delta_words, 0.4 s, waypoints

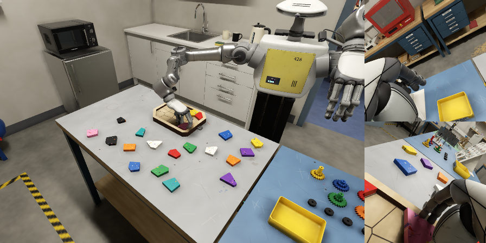R 9 653 889, 12 99 -9, 75 -15 -64, 48, tips 13 19 134, 26 83 135, 7 83 135, -11 47 60. L 432 304 510, 0 100 0, 42 0 91, 104, tips 9 10 133, 25 -112 135, 7 -113 135, -11 -113 131. Base. Camera 1543, 0 58 81, 100 0 0

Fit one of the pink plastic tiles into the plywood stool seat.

R right 1 near 5 tipaway 0 close 15t500514497i499493499m500493498r500499500 L right 0 B500500500
